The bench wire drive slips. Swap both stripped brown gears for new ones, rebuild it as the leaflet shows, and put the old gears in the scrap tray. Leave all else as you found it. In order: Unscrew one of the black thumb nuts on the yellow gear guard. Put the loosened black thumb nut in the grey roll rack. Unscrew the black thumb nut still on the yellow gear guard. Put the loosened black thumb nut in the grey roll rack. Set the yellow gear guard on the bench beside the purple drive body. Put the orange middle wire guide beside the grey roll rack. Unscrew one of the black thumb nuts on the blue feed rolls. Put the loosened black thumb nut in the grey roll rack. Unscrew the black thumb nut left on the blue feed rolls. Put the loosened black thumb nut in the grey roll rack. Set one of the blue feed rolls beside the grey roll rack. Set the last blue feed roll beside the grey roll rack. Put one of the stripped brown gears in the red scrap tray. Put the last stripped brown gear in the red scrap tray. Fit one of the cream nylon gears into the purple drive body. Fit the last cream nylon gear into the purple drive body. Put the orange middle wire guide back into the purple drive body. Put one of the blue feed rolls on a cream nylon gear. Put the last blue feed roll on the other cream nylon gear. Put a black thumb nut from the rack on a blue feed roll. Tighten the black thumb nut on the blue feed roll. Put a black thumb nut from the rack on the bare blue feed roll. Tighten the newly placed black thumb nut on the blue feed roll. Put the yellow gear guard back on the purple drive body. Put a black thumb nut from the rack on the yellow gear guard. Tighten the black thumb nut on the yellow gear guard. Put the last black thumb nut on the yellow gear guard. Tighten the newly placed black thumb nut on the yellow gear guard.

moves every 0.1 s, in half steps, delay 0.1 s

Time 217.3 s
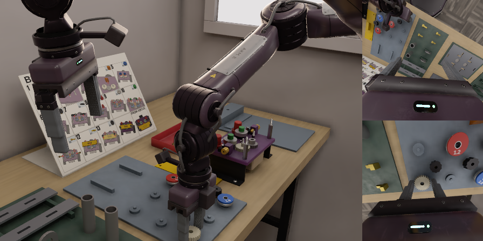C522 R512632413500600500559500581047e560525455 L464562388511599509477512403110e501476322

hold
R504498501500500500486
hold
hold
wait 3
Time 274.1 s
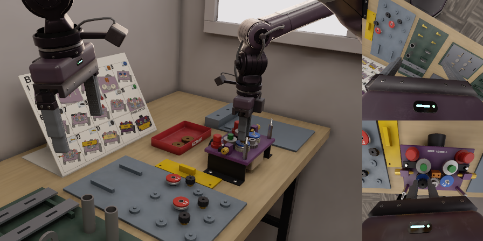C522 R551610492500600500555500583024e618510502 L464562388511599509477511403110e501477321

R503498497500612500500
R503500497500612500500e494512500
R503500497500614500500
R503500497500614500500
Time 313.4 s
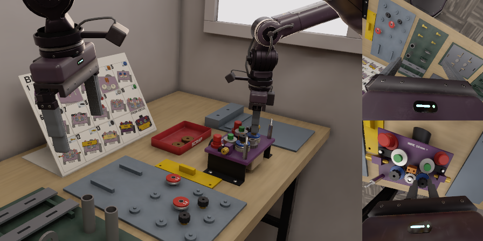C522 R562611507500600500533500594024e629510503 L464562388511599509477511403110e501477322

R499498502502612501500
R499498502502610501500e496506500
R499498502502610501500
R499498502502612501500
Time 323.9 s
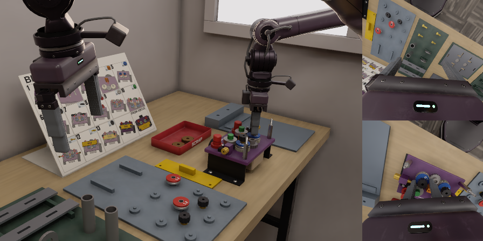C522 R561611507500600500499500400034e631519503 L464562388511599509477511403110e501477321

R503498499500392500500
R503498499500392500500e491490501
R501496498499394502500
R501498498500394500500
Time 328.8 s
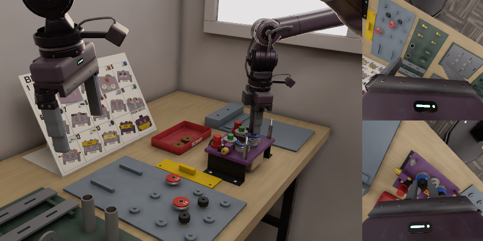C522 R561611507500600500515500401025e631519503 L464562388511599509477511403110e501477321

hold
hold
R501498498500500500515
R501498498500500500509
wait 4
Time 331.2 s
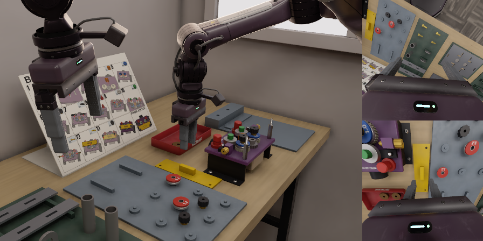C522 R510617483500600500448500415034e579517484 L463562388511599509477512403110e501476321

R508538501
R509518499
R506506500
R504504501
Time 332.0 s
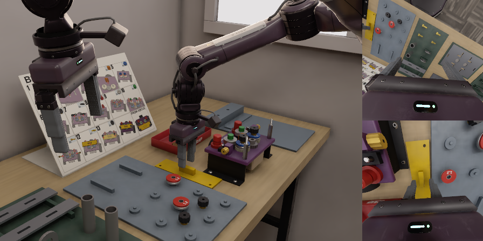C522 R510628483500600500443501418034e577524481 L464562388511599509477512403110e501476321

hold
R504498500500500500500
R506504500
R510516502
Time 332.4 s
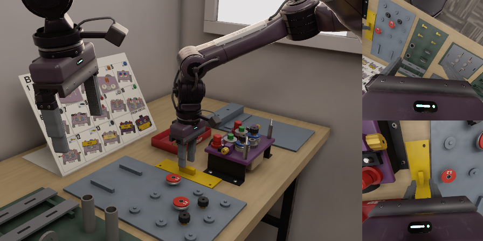C522 R510628483500600500442500418034e577524481 L464562388511599509477512403110e501476321

R510526502
R506528500
R503522499
R503510499
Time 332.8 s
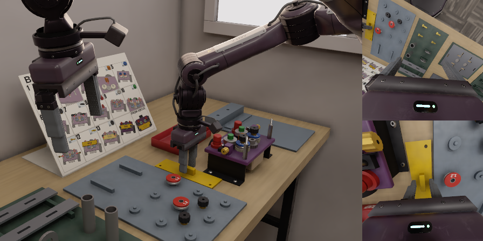C522 R512633484500600500442500418034e577527480 L464562388511599509477512403110e501476321

R504502500
hold
hold
hold
hold
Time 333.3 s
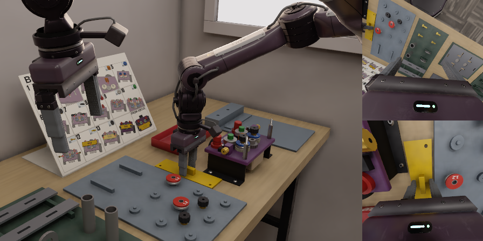C522 R511635484500600500442500418034e577528480 L464562388511599509477512403110e501476321

R504498501
hold
R504498500
hold
hold
R504498500500502500466
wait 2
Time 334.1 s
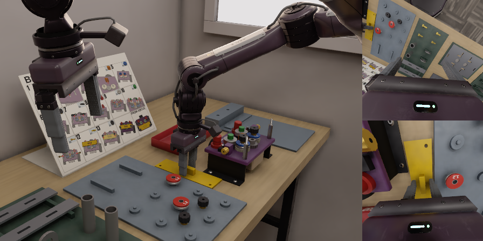C522 R511635484500600500442500419034e577528480 L464562388511599509477512403110e501476321

hold
hold
hold
R504496500
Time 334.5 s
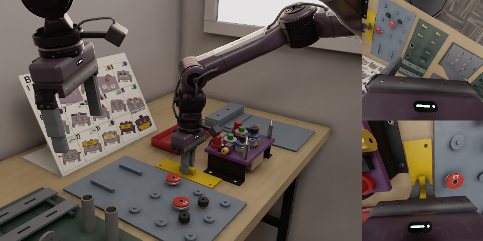C522 R511635484500600500442500419013e577528480 L464562388511599509477512403110e501476321

R504478500
R502454501
R499422502
R500396500
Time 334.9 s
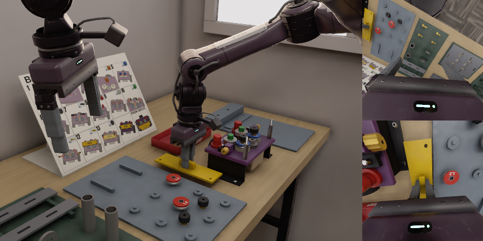C522 R511628484500600500442500419013e578526481 L463562388511599509477512403110e501476321

R500380500500498500500e507436514
R504378500500494500500e507420509
R521400502500476500500e515426510
R544428509501452498500
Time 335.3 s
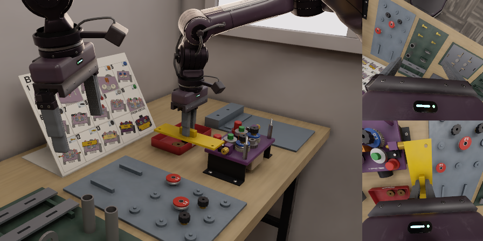C522 R512600484499600501449500414013e583507487 L464562388511599509477512403110e501476321

R576458520499426497500
R605478529498406499500
R625492533498398499500e603472545
R634500532500396500500e610480537
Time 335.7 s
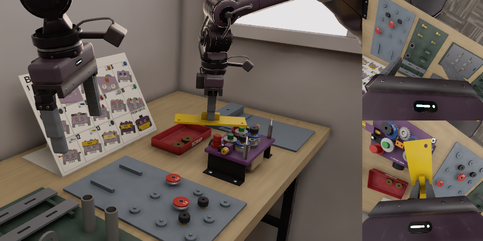C522 R529594489500600500504500400013e597500495 L463562388511599509477512403110e501476321

R628504530500396500500
R614506526501402498500
R582512520501426498500
R549516513500452500500
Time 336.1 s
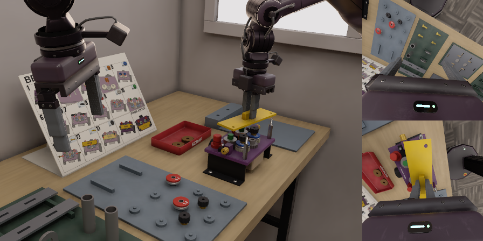C522 R556596496499600500572501430013e622497501 L464562388511599509477511403110e501476321

R519514506500476500500
R504510500
R501506498501500498500
hold
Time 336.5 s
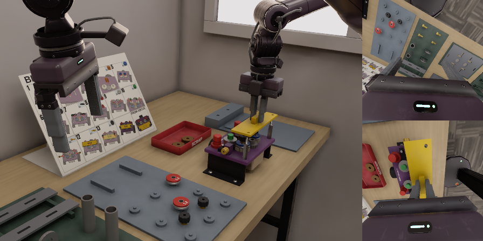C522 R560599497500600500582500442013e628499502 L464562388511599509477511403110e501476322

hold
hold
R501498498
R501500498
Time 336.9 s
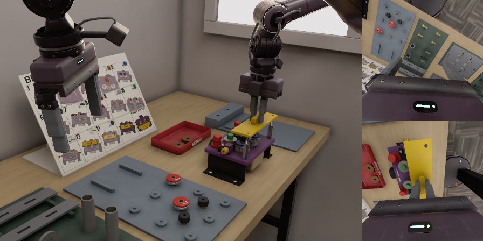C522 R560599497500600500582500442013e627499502 L464562388511599509477511403110e501476322

R501504498
R501506498
R501508496
R501508496
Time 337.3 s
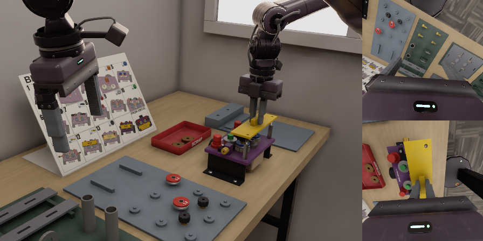C522 R560601497500600500582500442013e627499502 L464562388511599509477511403110e501476322

R503510497e495514502
R503510497e495518502
R503510497
R501510498
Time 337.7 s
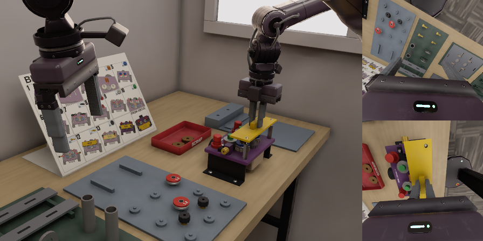C522 R560603497500600500581500442013e627502502 L464562388511599509477511403110e501476322

R501510498
R501508498
hold
hold
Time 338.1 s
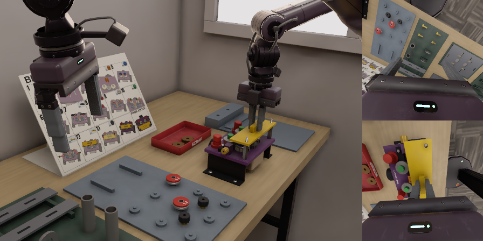C522 R560606497500600500582500442013e626503503 L464562388511599509477511403110e501477322

R503498499
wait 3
R501498498
R499498497
hold
hold
R501498498499500502523
hold
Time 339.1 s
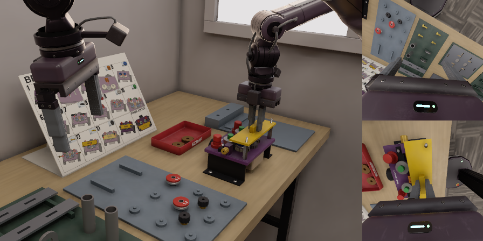C522 R559606497500600500582500442013e626503503 L464562388511599509477511403110e501477322

hold
hold
hold
hold
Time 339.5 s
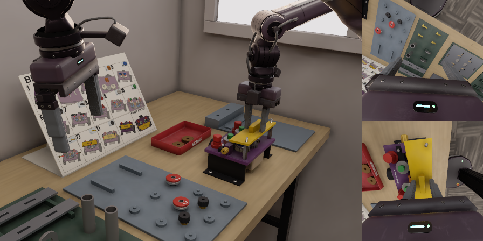C522 R559606497500600500582500442036e626503503 L464562388511599509477511403110e501477322

R503490497
R503470497
R496450494500498500500
R489438485501494498500
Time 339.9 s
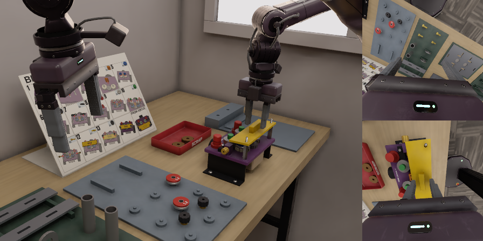C522 R559600496499600499582500443036e627501502 L464562388511599509477511403110e501477322

R474444464501486498500
R455464435500478500500
R441484412500468500500e420476485
R434496396500456500500
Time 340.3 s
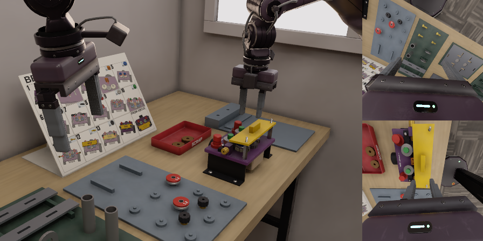C522 R551591486500600500589500454036e622498501 L464562388511599509477511403110e501477322

R427498391500446500500
R422496389500436500500
R423498392499430502500e389488445
R431502393499426502500
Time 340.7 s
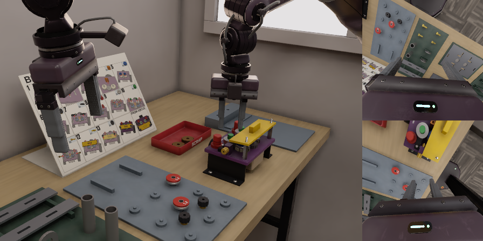C522 R534591462500600500600500497036e599494494 L464562388511599509477511403110e501477322

R436514395499426502500
R435532392499428502500
R438554402500432500500
R446576420500440500500e422538415
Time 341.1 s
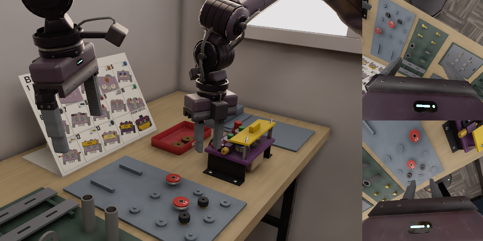C522 R519597438500600500586500552036e577494479 L464562388511599509477511403110e501476321

R458592444499450502500e441546427
R471600469499462502500
R486588486499474502500
R497564497499484504500
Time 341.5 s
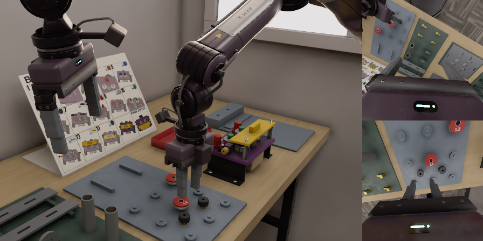C522 R510617426501600500562499578036e563505462 L463562388511599509477512403110e501476322

R501540503501492503500
R504522501501496503500
R504510500e499520502
R504506501e502524505 Le495504507
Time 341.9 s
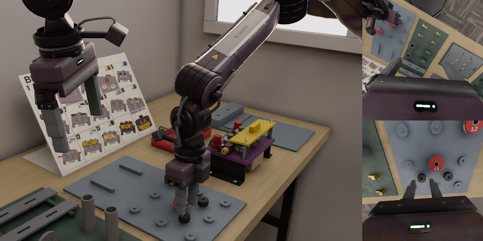C522 R510625426500600500557500582036e561511459 L464562388511599509477511403110e501476322

R504506501500502500500e498516499
Re497508497
hold
hold
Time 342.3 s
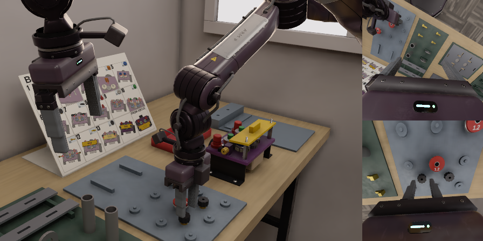C522 R509626426500600500557500582036e561514460 L463562388511599509477512403110e501477321

R504498501
hold
hold
R503498503
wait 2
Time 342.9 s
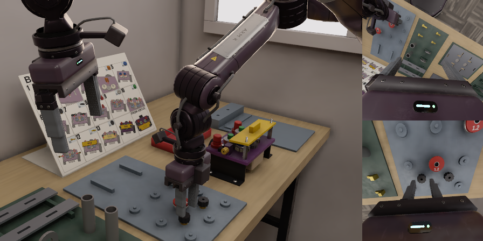C522 R509626426500600500558500582036e561514460 L464562388511599509477512403110e501477321

hold
R500508500
R498518499
R501522498
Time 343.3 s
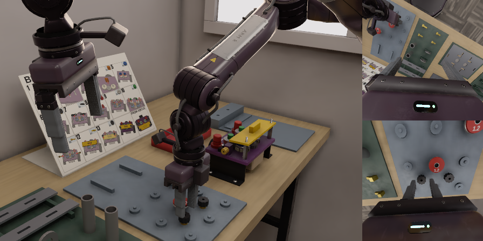C522 R509628426500600500558500582036e561514460 L464562388511599509477512403110e501477321

R503520499
R504514501
hold
R502500501
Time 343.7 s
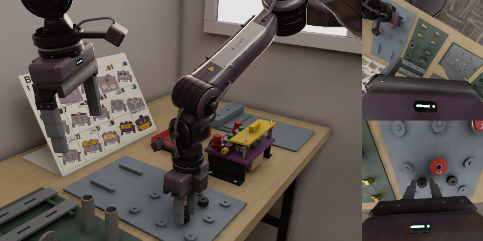C522 R509632426500600500557500582036e561518458 L464562388511599509477512403110e501477321

hold
hold
R504498500
R504498500500500500484
hold
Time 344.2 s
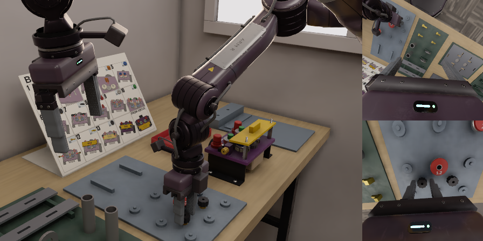C522 R509632426500600500557500582036e561518458 L464562388511599509477512403110e501477321

hold
hold
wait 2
R504496501
R503482499
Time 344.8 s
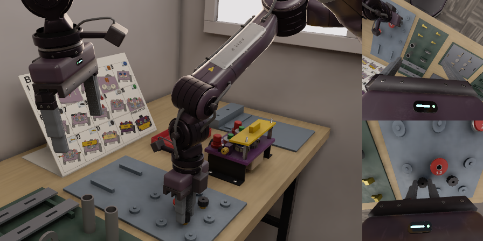C522 R509632426500600500557500582026e561518458 L464562388511599509477512403110e501477321

R503462499500498500500
R502434501500492500500
R504410501500480500500
R514398514500454500500
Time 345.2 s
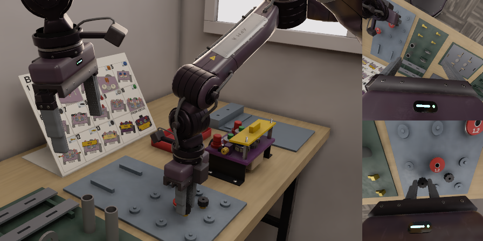C522 R508623426500600500555500583026e561512460 L463562388511599509477512403110e501477321

R525398529500426500500
R539408548501412498500
R550422563501406498500
R564440573498404499500e561420537
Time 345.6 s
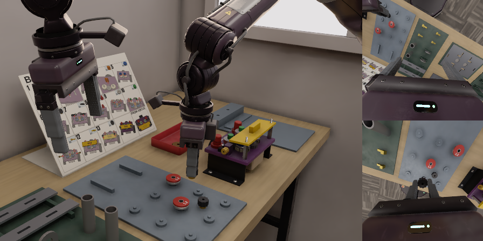C522 R513602432500600500508500600026e568493467 L464562388511599509477512403110e501477321

R574456579498404499500e571440548
R576474584501406498500e574482564
R573490587501406498500e574516573
R570496588501404498500e580522571
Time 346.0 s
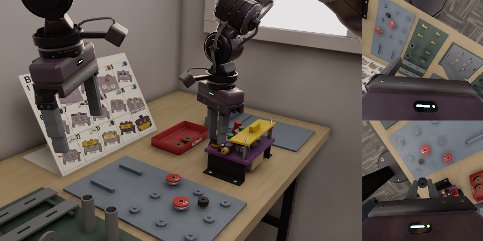C522 R528591449500600500439500579026e584480479 L464562388511599509477512403110e501477321

R570498588500402500500e577508550
R571496582500402500500e581514545
R564496571500408500500e578524542
R550498552501426498500e555526529
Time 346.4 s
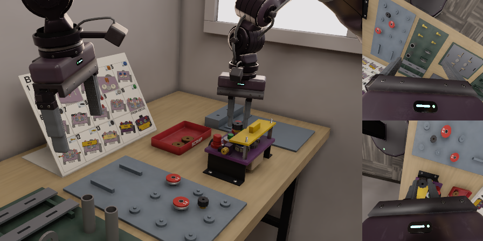C522 R545591471500600499400500507026e609485495 L464562388511599509477512403110e501477321

R529500535503450499500e530518516
R513506516503474499500
R503508503
R501508498500498500500
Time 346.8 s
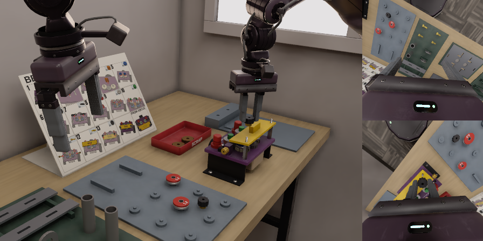C522 R550592477500600500403500475026e613488497 L464562388511599509477511403110e501477321

R501504496
hold
hold
hold
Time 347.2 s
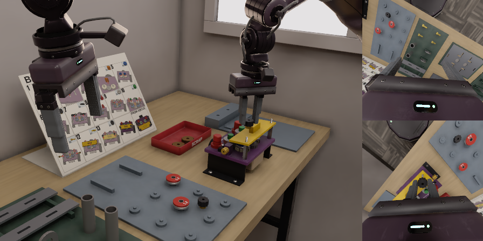C522 R550593477500600500403500475026e613488497 L464562388511599509477511403110e501477321

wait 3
R503500499
R501500496
hold
hold
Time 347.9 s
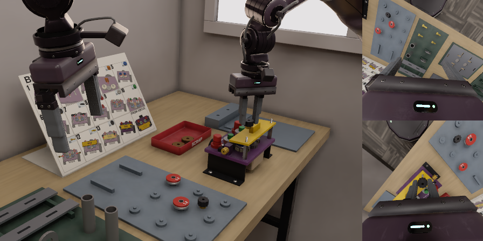C522 R550593477500600500403500475026e613488497 L464562388511599509477511403110e501477321

hold
R502502501
R504506501
R504510501
R504512500
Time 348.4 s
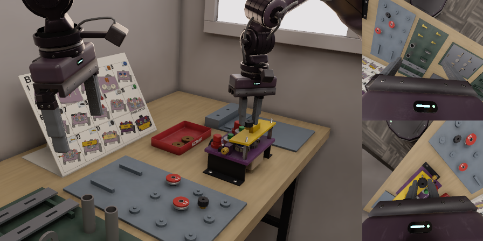C522 R550594477500600500403500475026e612489497 L464562388511599509477511403110e501477321

R503512499
R502510501
R501510503
R502510501
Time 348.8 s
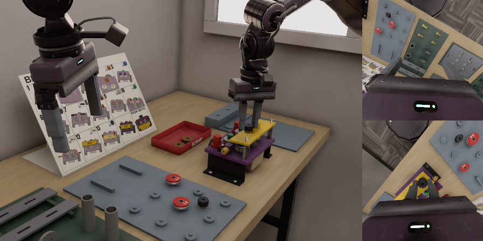C522 R550597477500600500403500475026e611490498 L464562388511599509477511403110e501477321

R504508500
R504508500
R503510499
R501510496
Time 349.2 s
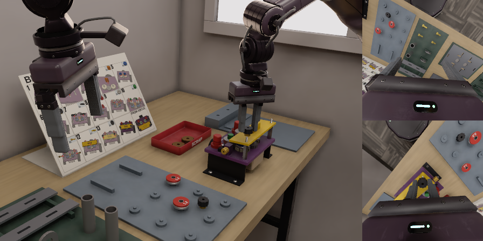C522 R550599478500600500403500475026e611491498 L464562388511599509477511403110e501477321

R503510499
R503510499
R503510499
R503508499
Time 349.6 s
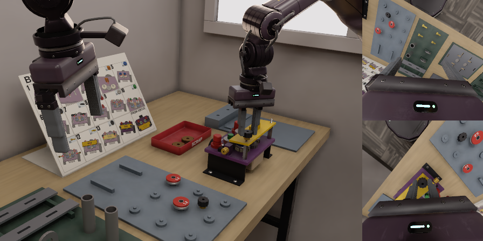C522 R550601477500600500403500475026e610492498 L464562388511599509477511403110e501477321

R503504499
hold
hold
hold
R503502499500546500500
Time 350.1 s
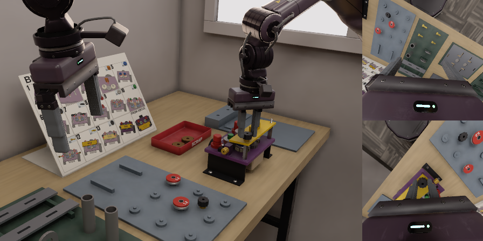C522 R550602477500600500403500475026e610493498 L464562388511599509477512403110e501477321

R502502501500592500500
R503504499500606500500
R503504499500608500500e500520504
R503504499500610500500
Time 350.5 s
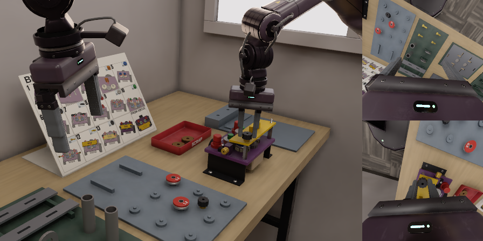C522 R550602477500600500404500529026e611496499 L464562388511599509477512403110e501477321

R503504499500610500500
R503504499500608500500
R502506501500608500500e497516501
R502506501500608500500
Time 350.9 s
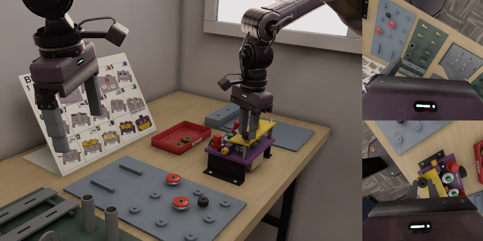C522 R550602477500600500457500590026e612500500 L464562388511599509477511403110e501477322

R502506501500608500500
R504506501500608500500
R504506501500608500500
R504506501500610500500e499516502
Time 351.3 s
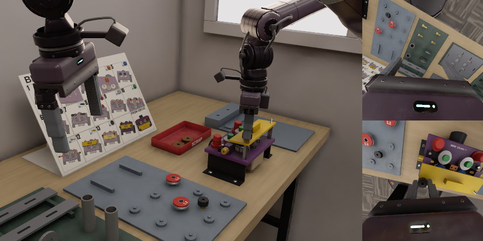C522 R550602477500600500537500593026e614504501 L464562388511599509477512403110e501477322

R503506503500608500500
R503506503500608500500
R503508503500610500500
R503508503500610500500e496514499
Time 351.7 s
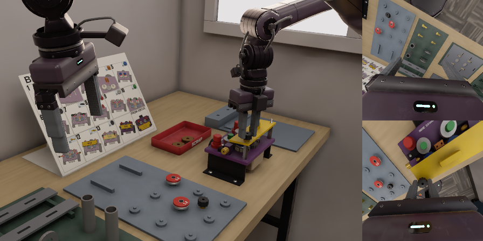C522 R550602477500600500593500536026e615507502 L464562388511599509477512403110e500477322

R503508503500608500500e494512498
R503508503500608500500e493506497
R503508503500608500500e494496500
R504508501500608500500e493504497
